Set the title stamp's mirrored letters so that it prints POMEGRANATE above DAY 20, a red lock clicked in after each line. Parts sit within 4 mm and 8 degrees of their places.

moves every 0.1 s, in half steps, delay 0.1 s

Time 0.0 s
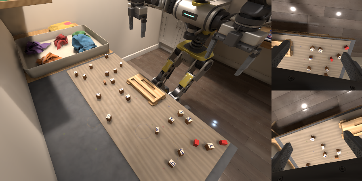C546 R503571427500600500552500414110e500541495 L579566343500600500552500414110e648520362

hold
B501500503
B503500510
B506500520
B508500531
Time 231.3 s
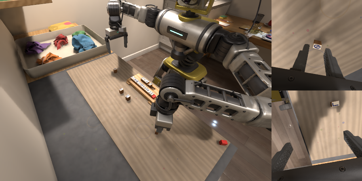C546 R474598429500600500422500438110e470555500 L524614307500600501479501402032e594566291

hold
hold
L503512500
L504526498499502502500
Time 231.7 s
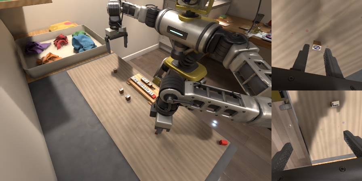C546 R474598429500600500422500438110e470555500 L524614307500600500479500402032e594565291

L503532497
L501532498
L500524500
L500514500
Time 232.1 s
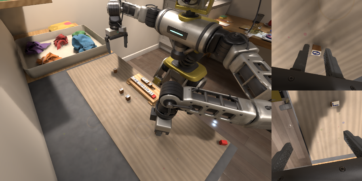C546 R474598429500600500422500438110e470555500 L525621306500600500478500403032e595568291

hold
L500502500
L500500500500500500468
hold
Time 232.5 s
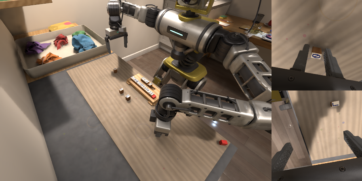C546 R474598429500600500422500438110e470555500 L525623306500600500478500403032e596569291

hold
hold
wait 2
L500486500
L500472500
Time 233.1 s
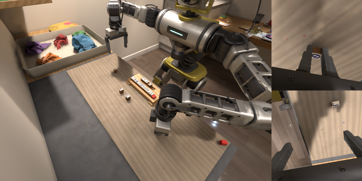C546 R474598429500600500422500438110e470555500 L525623306500600500478500403019e596569291

L502456501
L500446506500502500500
L500446528500510500500
L499454554501518498500
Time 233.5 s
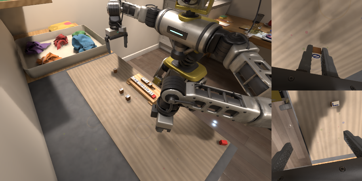C546 R474598429500600500422500438110e470555500 L525614307499600500477500403019e595566291

L499472578501526498500
L499486594500530500500e462492502
L500496602500532500500
L499500604500534500500
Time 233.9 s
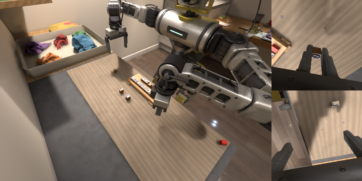C546 R474598429500600500422500438110e470554500 L525607323500600499460499408019e589563291

L500502602501534498500
L500500602503534500500
L501502603502534501500
L501506601500532500500e417498530
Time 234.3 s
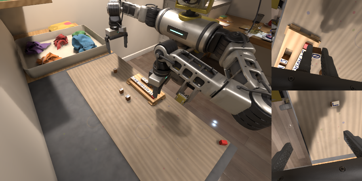C546 R474598429500600500422500438110e470554500 L525607346500600500438500422019e574564294

L501520582500528500500
L501534561501520498500
L501536533503510500500
L499530510
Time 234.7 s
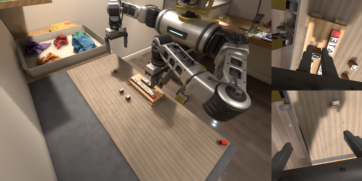C546 R474598429500600500422500438110e470555500 L526611364500600500423500436019e559566301

L500518500
hold
L500500500
hold
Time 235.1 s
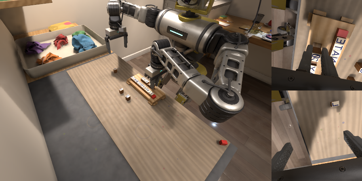C546 R474598429500600500422500438110e470555500 L526615365500600500422500437019e559568301

hold
L500502500
L500504500
L499504502
L499504502
L499504502
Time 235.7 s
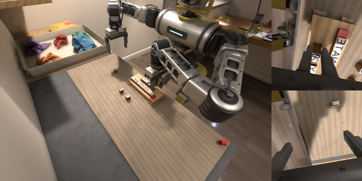C546 R474598429500600500422500438110e470555500 L526616365500600500422500437019e559569301

L499506502
hold
L500504500
L499506502
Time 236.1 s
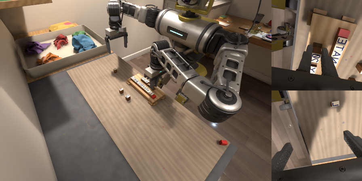C546 R474598429500600500422500438110e470555500 L525617366500600500422500437019e558569302

L499508502
L499508502
L499506502
hold
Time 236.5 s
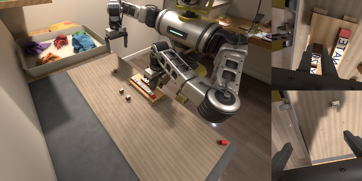C546 R474598429500600500422500438110e470555500 L525618366500600500422500437019e558570302

L499500502
L499500502
L499500502
L499500502
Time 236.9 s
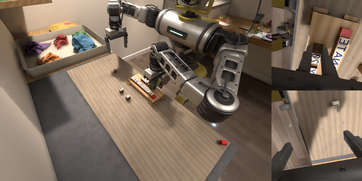C546 R474598429500600500422500438110e470555500 L525619366500600500422500437019e558570302

L499500502
L499500502
L497500500
L497500500
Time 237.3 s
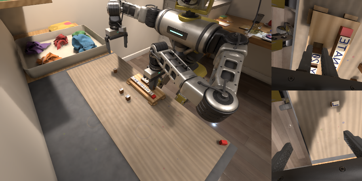C546 R474598429500600500422500438110e470555500 L525619367500600500422500437019e557570302

L499500502
L497500503
hold
hold
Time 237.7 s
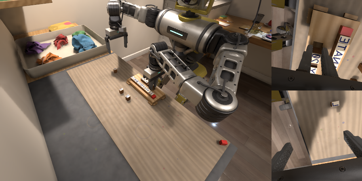C546 R474598429500600500422500438110e470555500 L524619367500600500422500437019e557571303

L497500503
hold
L497500503
hold
L500500500500500500500
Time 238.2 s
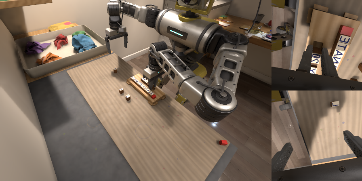C546 R474598429500600500422500438110e470555500 L524619367500600500422500437019e557570303

hold
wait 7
L500500500502500501515
L500500500502500501508
L500498500
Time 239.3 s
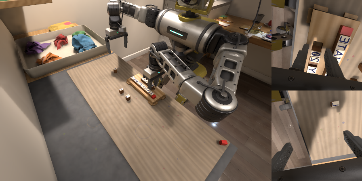C546 R474598429500600500422500438110e470555500 L524619367500600500422500437033e557570303

L500486500
L501474498
L505460491500504500500
L509452477500508500500
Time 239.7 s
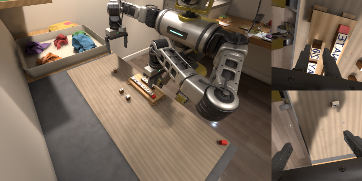C546 R474598429500600500422500438110e470555500 L525615367500600501422500438027e557569302

L521464447500516500500
L530482421500524500500
L536492408500526500500
L539498407498528499505
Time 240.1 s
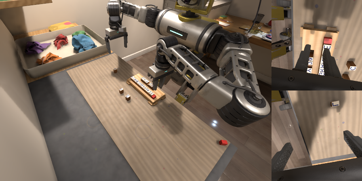C546 R474598429500600500422500438110e470555500 L529608353499600501414500449027e568565296

L541500409498528499500
L543500408500528500500
L548502409499528502500
L552502413497528500500
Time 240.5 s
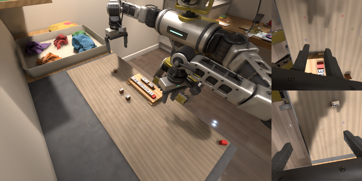C546 R474598429500600500422500438110e470555500 L539608333499600501405500468032e594565291

L562500421498530499500
L569500428498530499500
L577502437500528500500
L583502445500528500500
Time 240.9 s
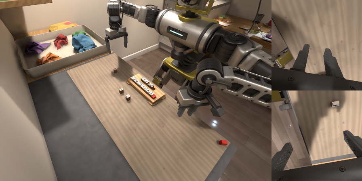C546 R474598429500600500422500438110e470555500 L553608316499600500401499490032e619563294

L586500447498530499500
L586500447498530499500
L585502446500528500500
L584506448500528500500e571484565
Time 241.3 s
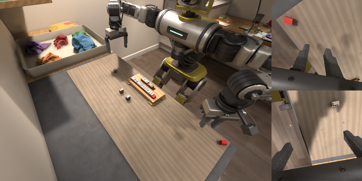C546 R474598429500600500422500438110e470555500 L572608304499600501401499511032e641558306

L577518455498526499500
L565528463498522499500
L538530477
L513528490500504500500
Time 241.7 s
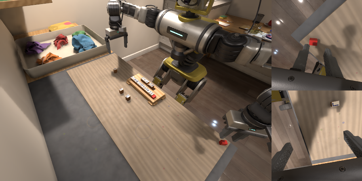C546 R474598429500600500422500438110e470555500 L587613294500600500404500528032e654554319

L503516497
L500506500
hold
hold
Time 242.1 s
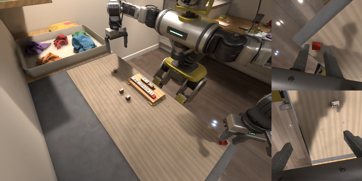C546 R474598429500600500422500438110e470555500 L588616294500600500404499529032e655553320

L500506500500490500500
L501514498500480500500
L501518498500480500500
L500518500498484499500
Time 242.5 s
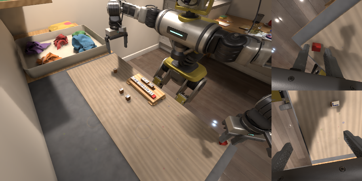C546 R474598429500600500422500438110e470555500 L588618294500600500402500520032e655553320

L500520500498490499500
L500520500
L500516500
L500510500
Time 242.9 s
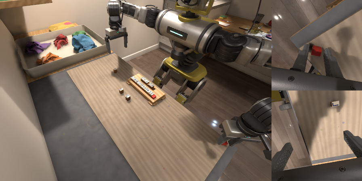C546 R474598429500600500422500438110e470555500 L588622294500600500401500514032e654553319

hold
hold
L500500500500500500468
hold
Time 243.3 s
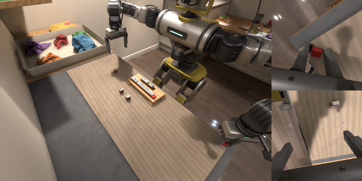C546 R474598429500600500422500438110e470555500 L588623294500600500401500514027e654553319

hold
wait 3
L500488500
L500472500e506508505
L500456500
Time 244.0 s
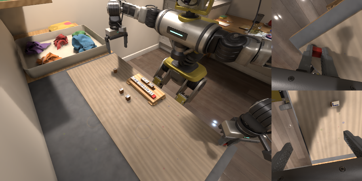C546 R474598429500600500422500438110e470555500 L588622294500600500401500514019e654553319

L496448502
L482446509500494500500
L466450518500490500500
L444464532500486500500
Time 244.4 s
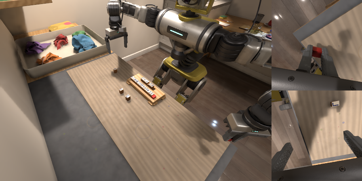C546 R474598429500600500422500438110e470555500 L586611294500600499401500512019e654554319

L424480540502480501500
L413492544502476501500
L412500546501476498500
L412500548500476500500
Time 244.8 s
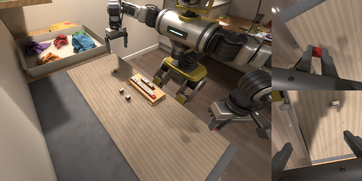C546 R474598429500600500422500438110e470555500 L571606303500600500400500498019e643557307

L413498550502476501500
L418498556502476501500
L423500563500474500500
L434500572500474500500e395508472
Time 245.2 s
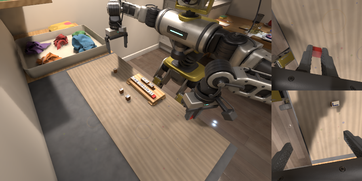C546 R474598429500600500422500438110e470555500 L552606314500600500402500480019e621562295

L443498580500476500500
L453498586500476500500
L459502591502476501500
L464502592502476501500
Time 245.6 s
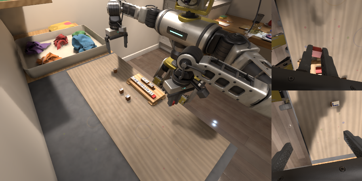C546 R474598429500600500422500438110e470555500 L539605332501600499407500462019e597564291

L464500592502474501500
L462504591502474501500
L465512585500478500500
L474528567500482500500
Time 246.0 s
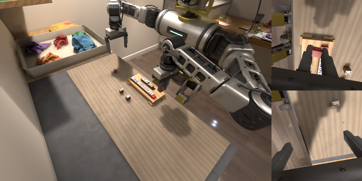C546 R474598429500600500422500438110e470555500 L531606352500600500416500446019e573564294

L485540545502488501500
L493540520502494501500
L498532506
L500518500
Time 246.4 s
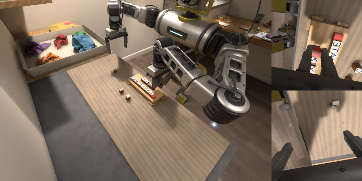C546 R474598429500600500422500438110e470555500 L528613363500600500422500438019e561569300

hold
hold
hold
L499500502
L496500505
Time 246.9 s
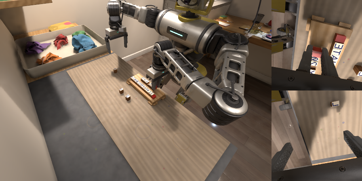C546 R474598429500600500422500438110e470555500 L528616363500600500422500438019e561570300

L495500506
L496502505
L497504503
L497504503
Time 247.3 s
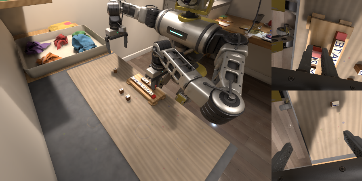C546 R474598429500600500422500438110e470555500 L527616364500600500422500438019e560570301

L499504502
L500504500
L500504500
L500504500
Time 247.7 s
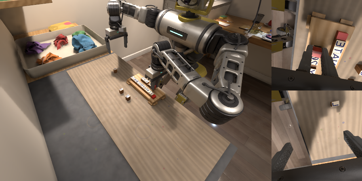C546 R474598429500600500422500438110e470555500 L526617364500600500422500438019e560571301

L500504500
L500506500
L500506500
L500504500
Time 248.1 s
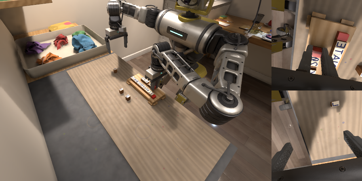C546 R474598429500600500422500438110e470555500 L526618364500600500422500438019e560571301

L500504500
L500504500
L500504500
L500504500
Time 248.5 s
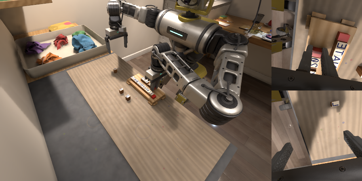C546 R474598429500600500422500438110e470555500 L526619364500600500422500438019e560572301

L500504500
L500504500
hold
L500504500
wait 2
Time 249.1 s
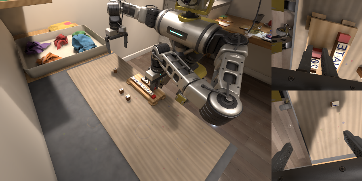C546 R474598429500600500422500438110e470555500 L527620364500600500422500438019e560572301

hold
hold
L499500502
hold
L499498502
hold
L499496502
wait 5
L499500502
hold
hold
L500500500
hold
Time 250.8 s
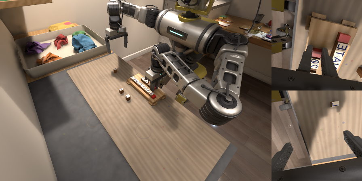C546 R474598429500600500422500438110e470555500 L527620364500600500422500438019e560572301

hold
L499500502500500500514
L499500502500500500508
hold
hold
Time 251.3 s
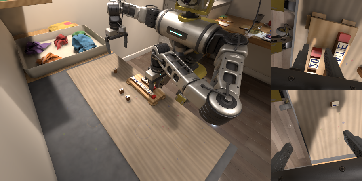C546 R474598429500600500422500438110e470555500 L526620364500600500422500438027e560572301

L501494498
L501482498
L501468498
L500456500e495468496
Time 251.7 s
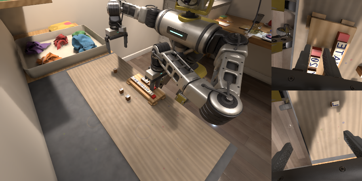C546 R474598429500600500422500438110e470555500 L527618364500600500422500438027e560571301

L502450491
L508450478
L519456459500500500504
L528468440
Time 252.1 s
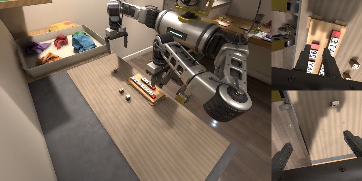C546 R474598429500600500422500438110e470556500 L527607362500600500422500438027e561564299

L532478425500500500531
L534488419
L534492419500500500538
L536494418
